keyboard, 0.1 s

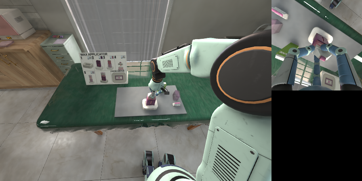R 134 528 369, 6 100 -1, -100 6 -4, 22, tips 0 -15 145, 18 11 145, -19 11 145. Base. Camera 1464, 0 79 61, 100 0 0

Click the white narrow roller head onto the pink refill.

> a1 f1 x16
